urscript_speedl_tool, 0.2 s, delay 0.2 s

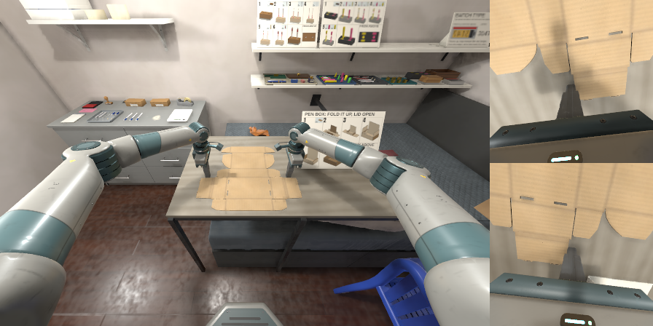R 227 627 576, 1 100 0, 0 0 100, 0. L -193 627 575, -1 100 0, 0 0 -100, 0. Base. Head 0 43. Camera 639, 0 68 73, 100 0 0

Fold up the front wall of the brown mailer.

speedl(in_tool([-0.003, -0.099, 0.000, 0.00, 0.00, 0.00]), a=5) # right
rq_move(254) # right
speedl(in_tool([0.003, 0.099, 0.004, 0.00, 0.00, 0.00]), a=5) # left
rq_move(254) # left
set_base([0.000, 0.000, 0.00])
set_head([0.00, 0.00])
